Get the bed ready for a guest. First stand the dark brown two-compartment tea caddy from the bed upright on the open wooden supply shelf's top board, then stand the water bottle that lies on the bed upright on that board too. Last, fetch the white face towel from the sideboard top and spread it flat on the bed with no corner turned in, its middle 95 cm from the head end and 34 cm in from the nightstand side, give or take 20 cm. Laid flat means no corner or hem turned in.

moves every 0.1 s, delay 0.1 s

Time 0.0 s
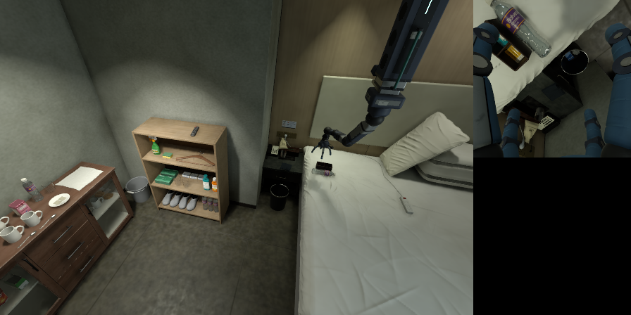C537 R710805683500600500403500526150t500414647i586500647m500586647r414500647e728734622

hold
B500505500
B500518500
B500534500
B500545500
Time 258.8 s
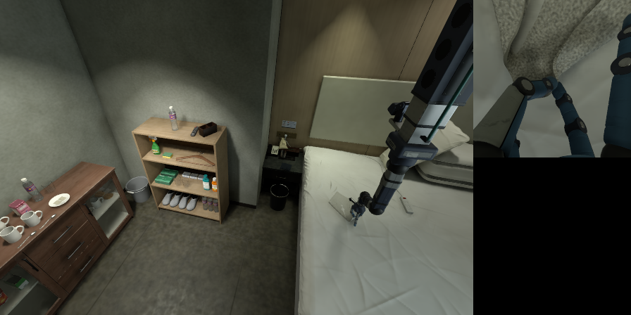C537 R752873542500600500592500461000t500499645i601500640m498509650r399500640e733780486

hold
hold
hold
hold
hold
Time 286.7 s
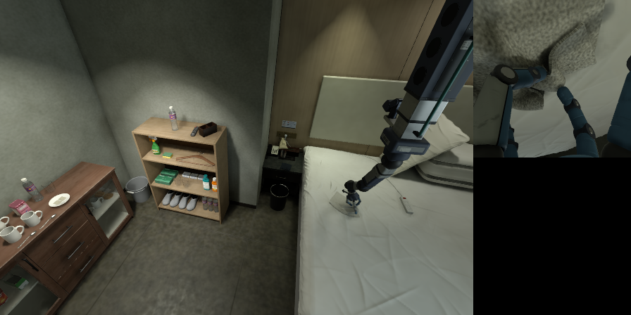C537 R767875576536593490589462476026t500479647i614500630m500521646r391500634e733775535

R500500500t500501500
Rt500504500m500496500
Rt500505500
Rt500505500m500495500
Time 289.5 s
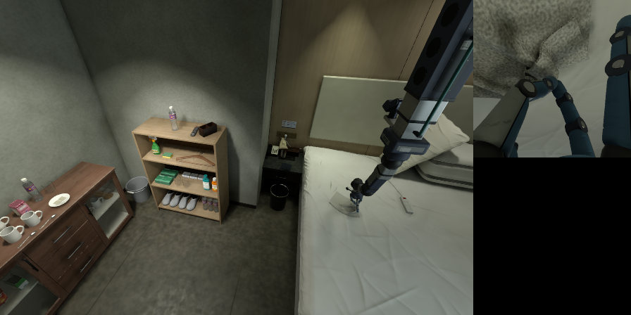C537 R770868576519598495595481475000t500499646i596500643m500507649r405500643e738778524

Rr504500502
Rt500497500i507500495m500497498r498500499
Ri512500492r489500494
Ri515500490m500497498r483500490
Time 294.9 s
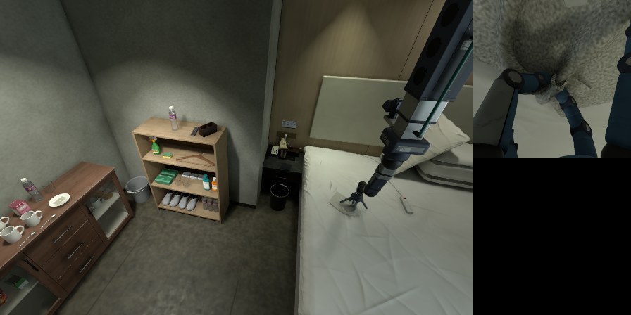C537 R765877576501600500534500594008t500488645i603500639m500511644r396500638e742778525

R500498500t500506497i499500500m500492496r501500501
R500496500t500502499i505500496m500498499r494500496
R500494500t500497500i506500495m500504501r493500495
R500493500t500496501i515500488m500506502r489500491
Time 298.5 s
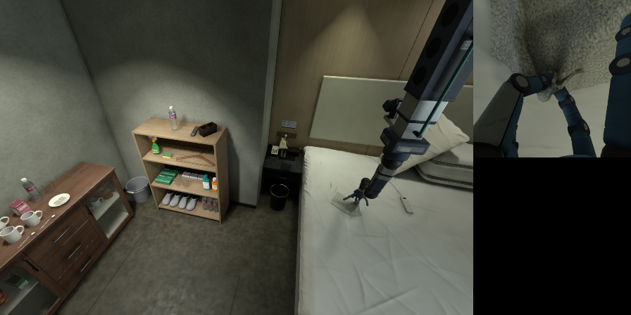C537 R768867576501600500534500594005t500491648i600500641m500511648r407500644e741779521

R494503485
R493503481500499500500
R493503480500498500500r501500500
R493503479
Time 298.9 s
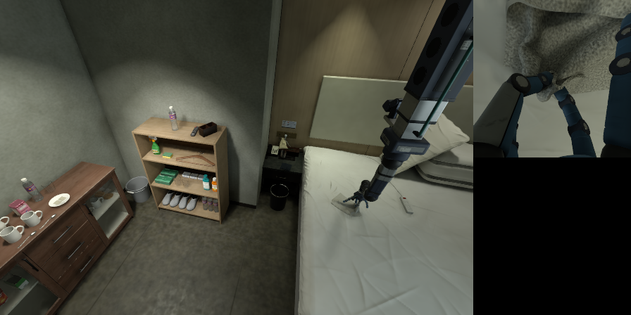C537 R766868569501600500532500595005t500491648i600500641m499511648r410500645e737780513

R493502480500498500500
R493502480
R493503479500499500500
R493503479500498500500
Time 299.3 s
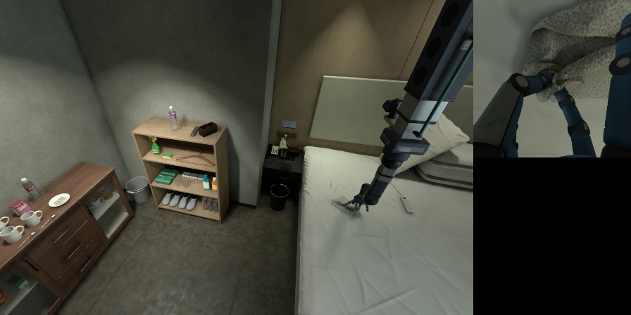C537 R762869560500600500530500595005t500491648i600500641m499511648r411500645e733780505

R493502480500498500500
R493502480500498500500
R494501480500498500500
R494501482
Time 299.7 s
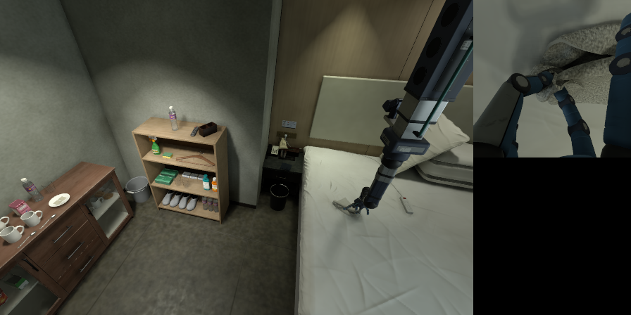C537 R759870551500600501527499596005t500491648i600500641m499511648r411500645e729779498

R495501487500499500500
R498500494
hold
hold
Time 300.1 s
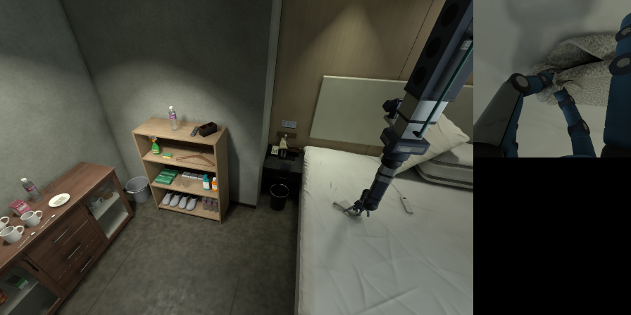C537 R758870547500600501526499597005t500491648i600500641m499511648r411500645e727779495

hold
hold
R494500496499495500500
R488500492499489500500
R485502490500486500500
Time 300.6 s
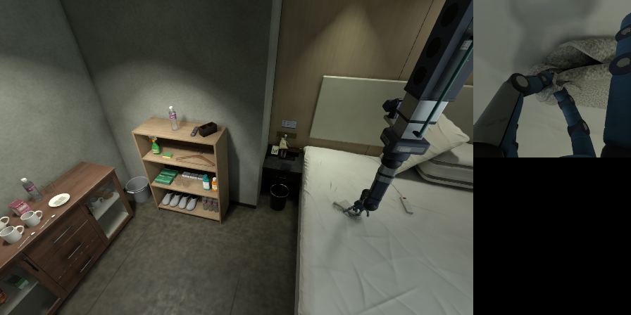C537 R756870546500600500518500598005t500491648i600500641m499511648r411500645e726779493

R485504490500485500500
R487506491500485500500
R491508493500487501500
R495506496500493501500
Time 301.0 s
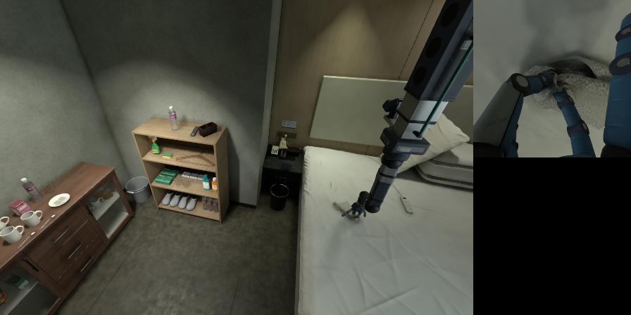C537 R750873542500600500496500600004t500491648i600500641m497511648r411500645e726778489

hold
hold
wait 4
Rt500526481i503500498m503464472r497500499
R500500500t500509491i504500497m503483487r488500494
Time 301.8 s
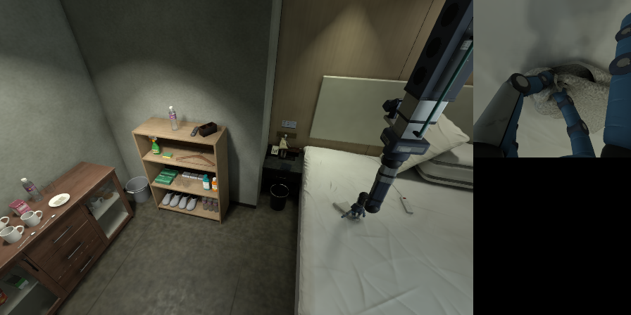C537 R750873542500600500495500600004t500491648i600500641m497511647r410500645e726778488

Rt500489497i509500493m503508497r485500492
Rt500482499m503518499r482500489
Rt500481501i509500493m503520501r484500489
Rt500487501i507500495m503518502
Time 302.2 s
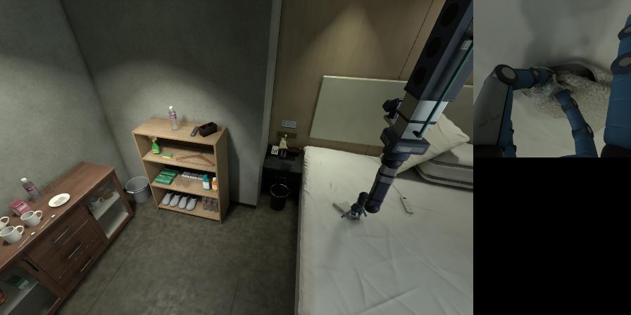C537 R750873542500600500495500600033t500474646i604500638m500523645r391500634e726778488

Rt500496500i506500495m501508501
Rt500501500m500500501r498500498
Rt500505499i506500495m499493498r499500499
Rt500511496i501500499m499484494r502500501
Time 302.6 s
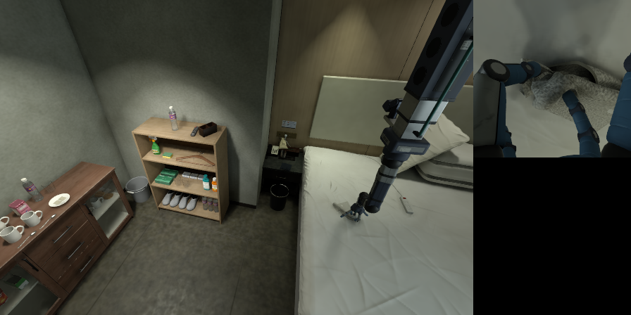C537 R750873542500600500495500600042t500471646i610500633m500529647r387500631e726778488

R500495500t500516493i495500504m500476489r505500504
R500487500t500511496m500484494r507500505
R502481500t500503500i494500505m500496500r505500504
R505477502t500498503i493500505m500504504r503500502
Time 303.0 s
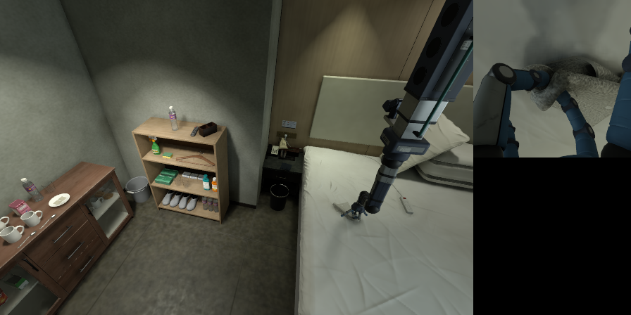C537 R750868542500600500495500600013t500484642i606500636m500513641r397500639e725777487

R509477503t500497502m500504503
R511481503t500498502i498500501m500504503r499500499
R509487502r499500499
Rt500499501i502500498m500503501r499500499
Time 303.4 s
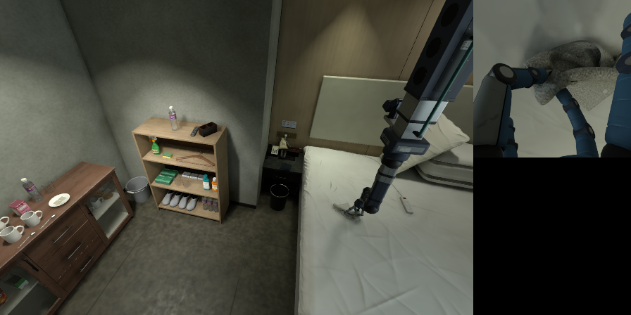C537 R754860543500600500495500600021t500480645i601500639m500518644r397500639e723777487

Rt500496502i513500490m500507502r490500492
Rt500492502i512500491m500510502r489500492
Ri510500492r490500492
Rt500495500
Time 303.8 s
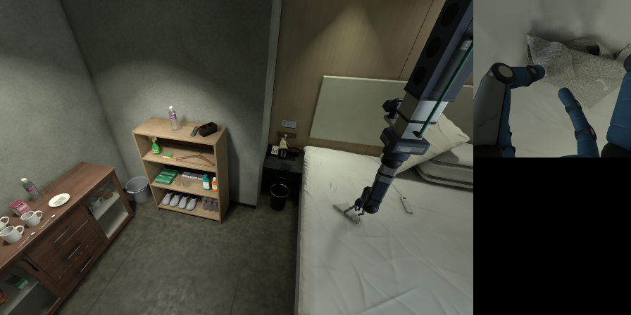C537 R754859543500600500495500600036t500474647i613500630m500526646r388500631e723777487

hold
R500500502i502500498
R499500507
R497501513
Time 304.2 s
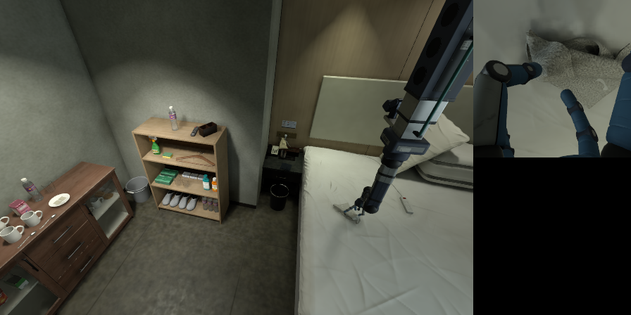C537 R754860544500600500495500600040t500472647i613500631m500528647r386500629e724777488

R496501517
R495501518
R495501516
R496501511
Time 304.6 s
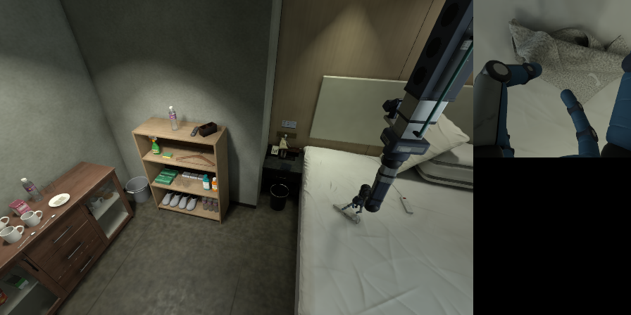C537 R752860552500600500495500600040t500472647i613500631m500528647r386500629e728779492

hold
R500500501
hold
hold
R500500501500511500500
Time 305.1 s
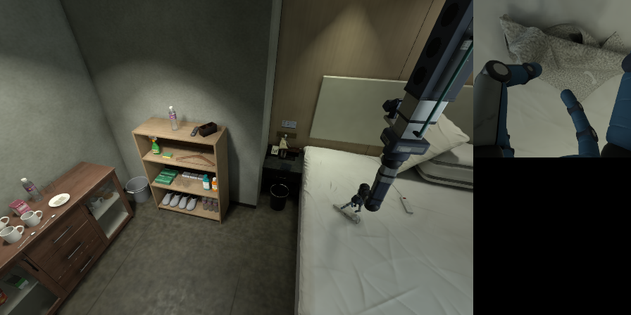C537 R752860553500600500495500600040t500472647i613500631m500528647r386500629e729779493

R500500501500523500500
R501500502500529500500
R501500502500532500500
R500501502500533500500
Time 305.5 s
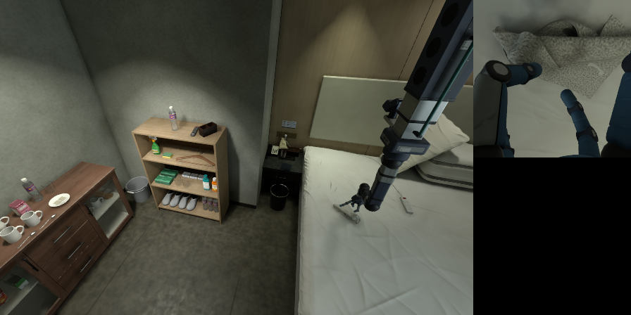C537 R752860553500600500529500596040t500472647i613500631m500528647r386500629e729779493

R500501502500532500500
R500500502500532500500
R500500502500533500500
R500501502500533500500
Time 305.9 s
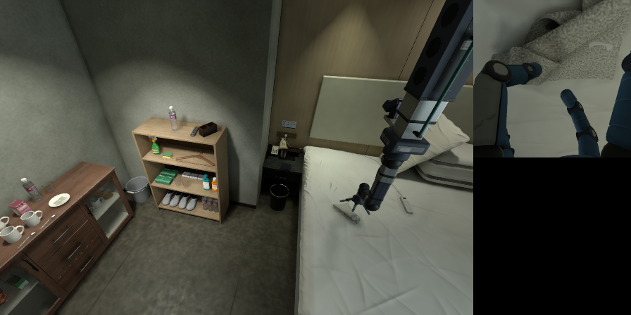C537 R752860554500600500572500570040t500472647i613500631m500528647r386500629e729779494

R500501502501532500500
R500500502501532500500
R500500501500533500500
R500500503500533500500
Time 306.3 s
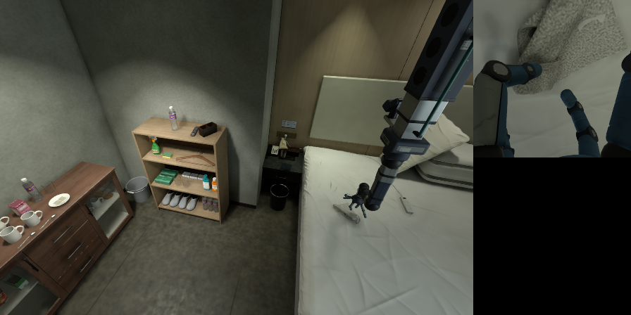C537 R752861555500600501596500527040t500472647i613500631m500528647r386500629e730779495

R500500502500533500500
R500501502500532500500
R500501502500532500500
R500500502500533500500
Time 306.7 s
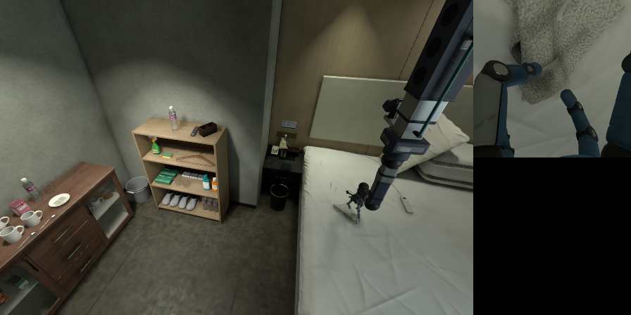C537 R752861556501600500597499477040t500472647i613500631m500528647r386500629e730779496

R500500502500533501500
R500500502501532500500
R501500502500532500500
R500501502500530500500
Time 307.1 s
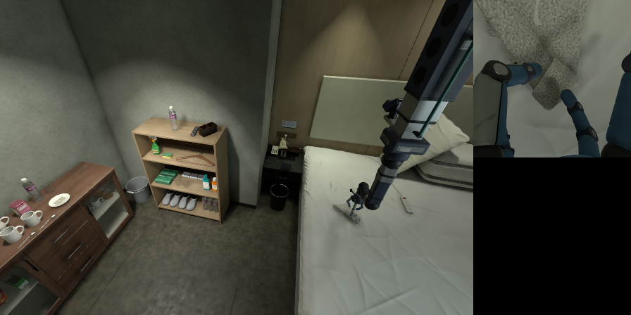C537 R752861557500600500574500433040t500472647i613500631m500528647r386500629e730779496

R500500503500526500500
R499500500500516500500
R500500500
hold
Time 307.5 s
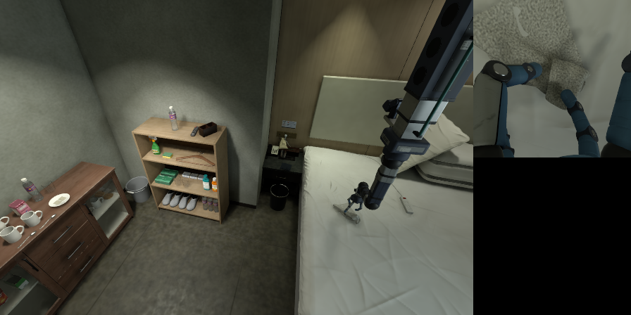C537 R752861558500600500550500413040t500472647i613500631m500528647r386500629e731779497

hold
R500500498499495499500t500497500m500504500
R500501496497491497500t500493500m500507500
R500502495496488495500t500490500m500510500
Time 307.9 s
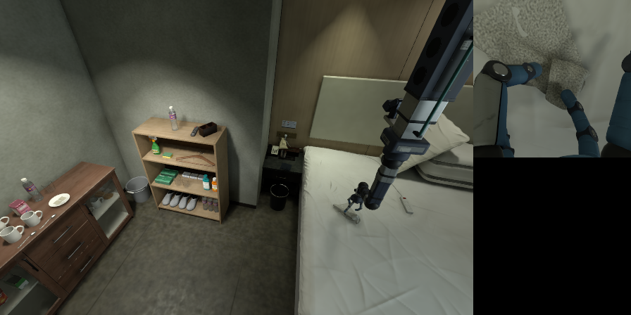C537 R752861557502600499554498416044t500470647i613500631m500530647r386500629e731779497

R500502495496486495500t500489500m500511500
R499502493496485495500t500492500m500509500
R499502493495484494500t500495500m500506500
R500502494495484494500
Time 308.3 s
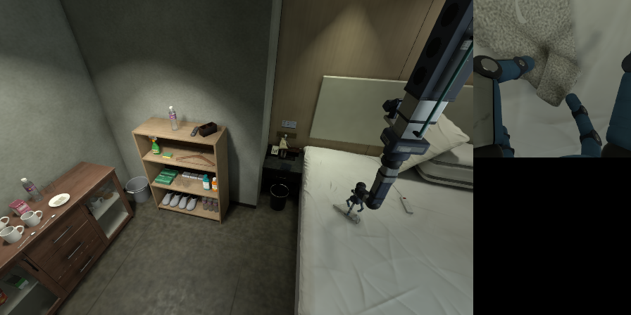C537 R752862554510599494570489430067t500458647i613500631m500541647r386500629e734780499

R500502494495485494500
R500503492495486494500
R499503494495485494500
R500503494495485494500
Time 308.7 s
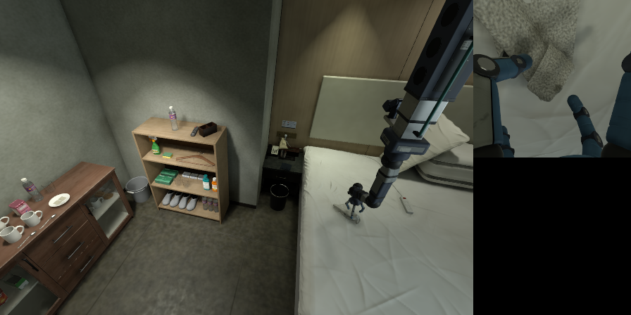C537 R752863551520597491583478449070t500457647i613500631m500543647r386500629e735780502

R500503494495486494500
R500504495495488492500
R500505497495490489500
R500507499495492487500
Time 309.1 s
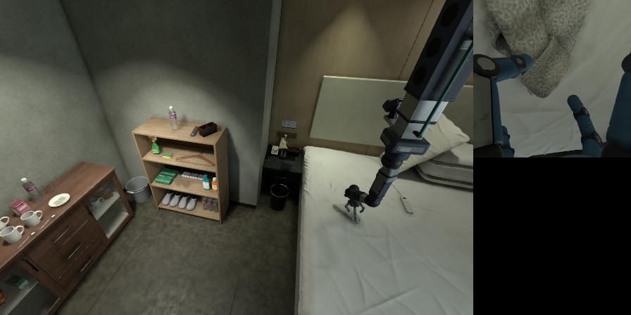C537 R753864549533594489588465469070t500457647i613500631m500543647r386500629e734780506

R501509499496494487500
R501510500497497491500
R501511500
R500511500
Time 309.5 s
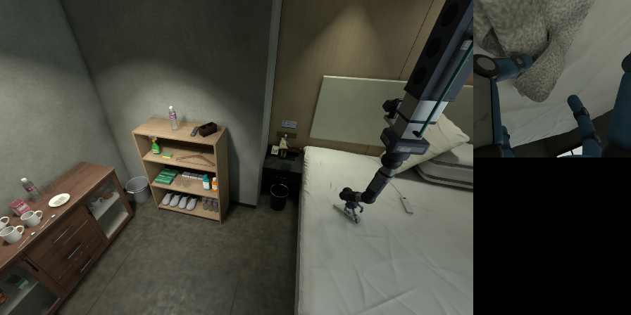C537 R754868549549586487583450477070t500457647i613500631m500543647r386500629e731780512

R500509499
R500506500
R500502500
hold
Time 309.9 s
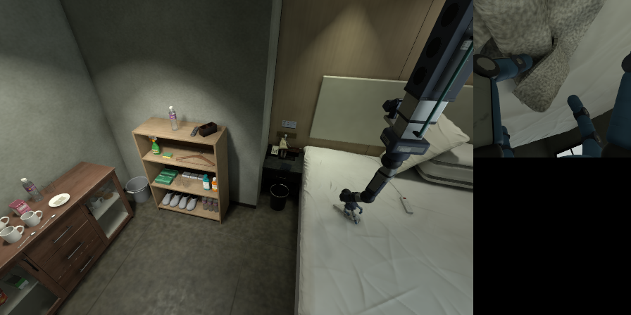C537 R754871549549586487583450477070t500457647i613500631m500543647r386500629e731780512

hold
R505500499
R509500498
R511499498
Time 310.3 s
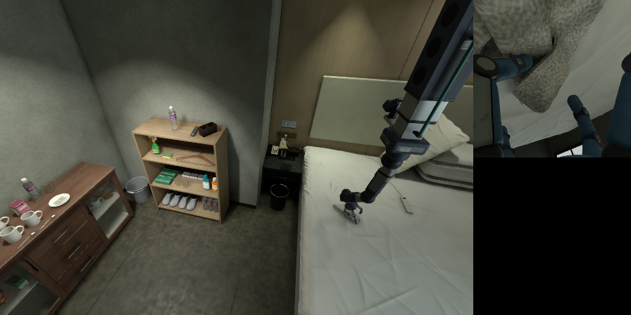C537 R755871548548587487584450477070t500457647i613500631m500543647r386500629e732780511

R511497500
R509494501
R507492502
R506491504
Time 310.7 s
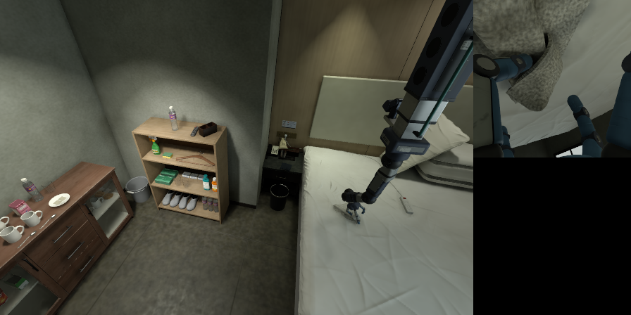C537 R759869548548587487584450477070t500457647i613500631m500543647r386500629e732780510

R505492505
R503495503
hold
hold
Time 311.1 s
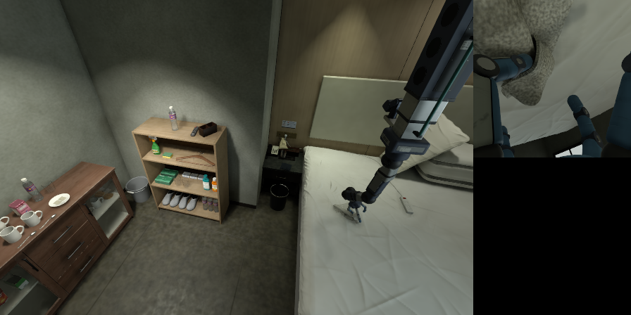C537 R761866550548587487584450477070t500457647i613500631m500543647r386500629e732780511

hold
R501500503499500497500
R502500506499500495500
R501499508499500494500
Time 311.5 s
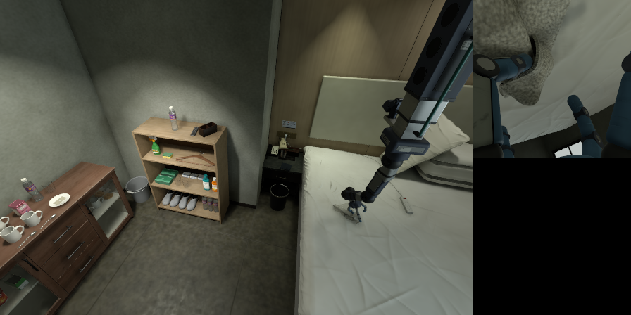C537 R762867551551585486582447478070t500457647i613500631m500543647r386500629e731780514

R502499505498500494500
R502499506498500494500
R502499506499500494500
R501499504
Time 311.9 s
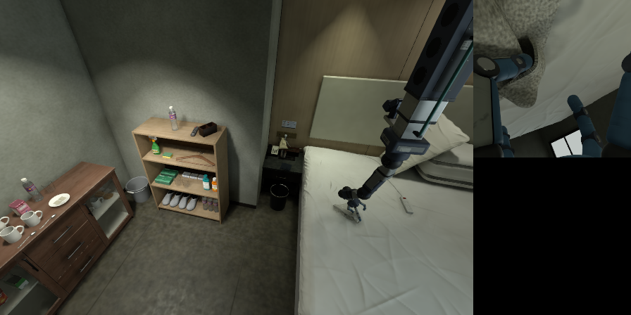C537 R763866553559579484576439479070t500457647i613500631m500543647r386500629e727778521

hold
hold
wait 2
R501500503500500499500
R502500506499501499500
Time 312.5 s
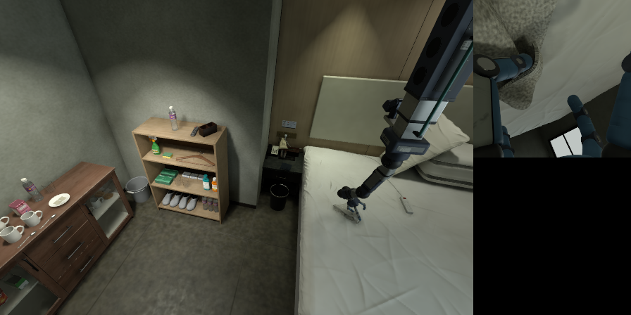C537 R763866554560579484576438479070t500457647i613500631m500543647r386500629e726778522

R503500508499502499500
R503500507
R503500507500501498500
R502500507500501498500
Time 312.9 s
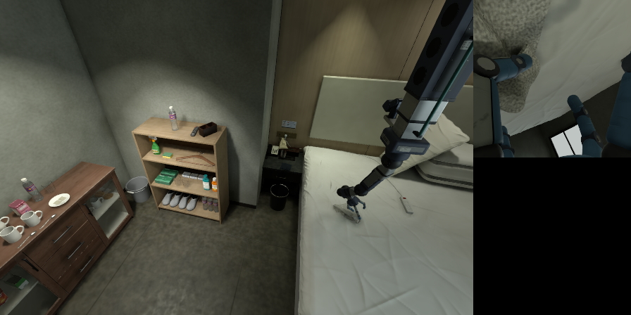C537 R764866557561577482574437478070t500457647i613500631m500543647r386500629e725777528

R501500505
hold
hold
hold
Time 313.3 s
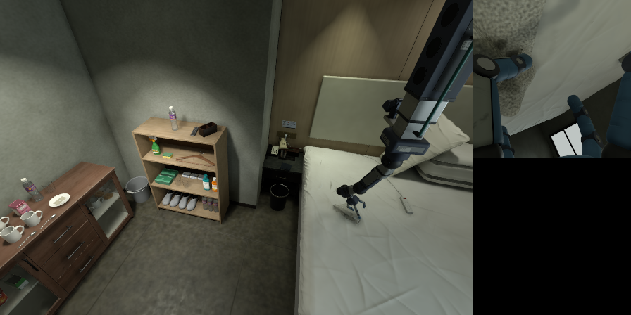C537 R765866558562577482573436478070t500457647i613500631m500543647r386500629e724776530

R495499498
R491497497
R488497496
R488496496
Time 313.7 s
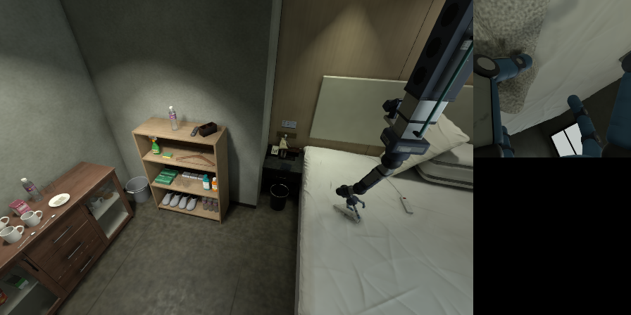C537 R762865558562577482573436478070t500457647i613500631m500543647r386500629e723777528

R488496496
R490497497
R494499498
hold
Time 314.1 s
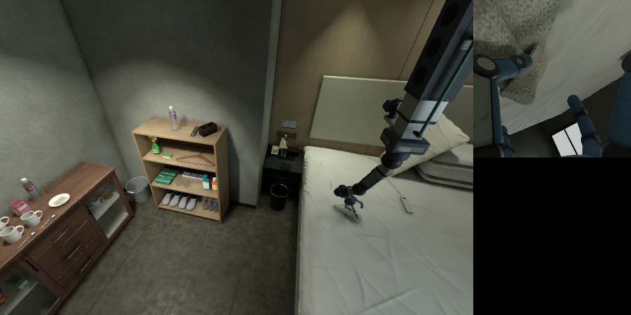C537 R757864556562577482573436478070t500457647i613500631m500543647r386500629e722777527

R500500500
hold
R500500499500501500500
R502500495500503499500
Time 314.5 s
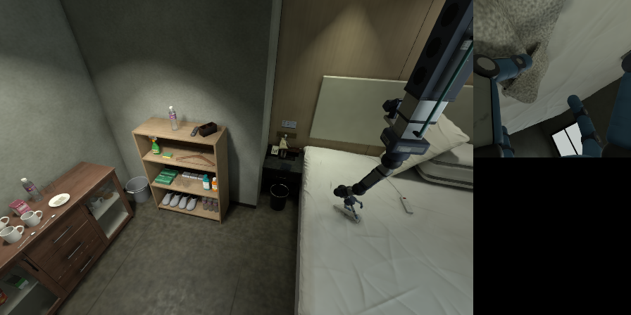C537 R757864556562577482573436477070t500457647i613500631m500543647r386500629e722777527

R503501491499504498500
R504502488499505498500
R504503488499505498500
R504507490499504499500
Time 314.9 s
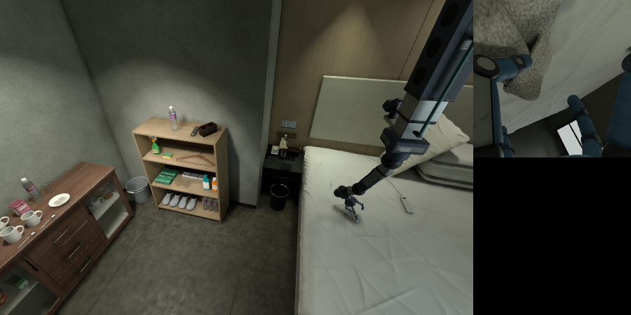C537 R759864551562574476569433473070t500457647i613500631m500543647r386500629e721776528

R502511495500503500500
R501512498
R500511499500501500500
R500507500
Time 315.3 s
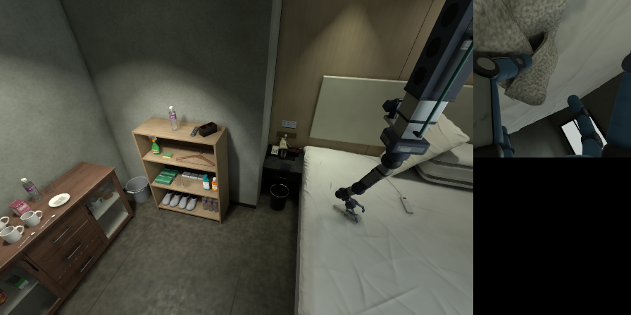C537 R759869549562574474568433471070t500457647i613500631m500543647r386500629e721776530

hold
hold
hold
R499494500
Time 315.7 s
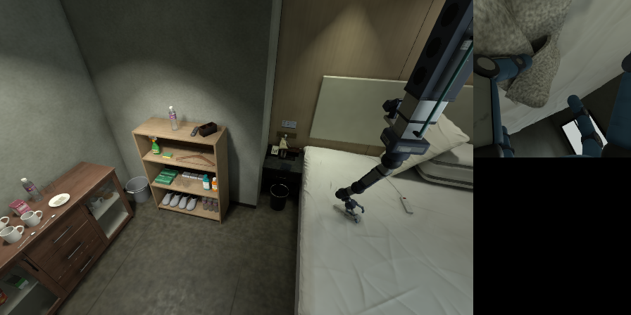C537 R759870549562574474568433471070t500457647i613500631m500543647r386500629e721776530

R498488499500499500500
R497486498
R496487495500498499500
R495491491499497498500
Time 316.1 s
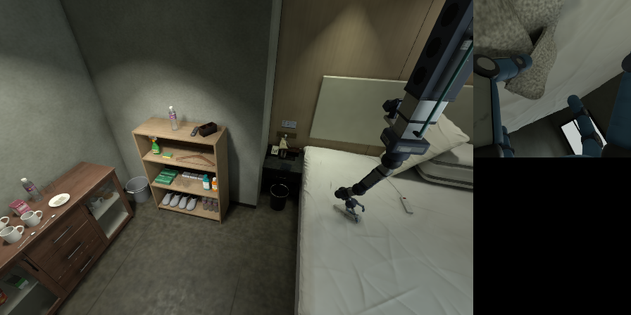C537 R758864549562574476569433472070t500457647i613500631m500543647r386500629e722777526

R493497487498497497500
R495505490
R498512494
R500514497500500499500
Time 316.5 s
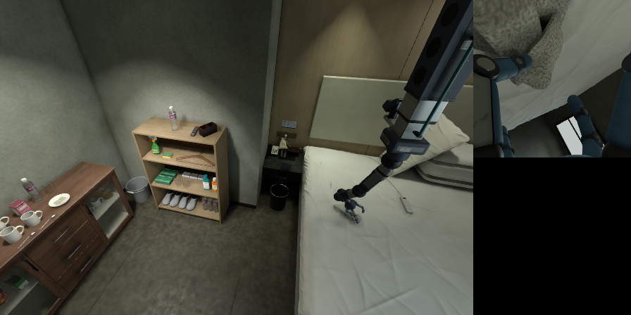C537 R756866544565572476568431475070t500457647i613500631m500543647r386500629e721777524

R500513499
R500508500
hold
R500501500
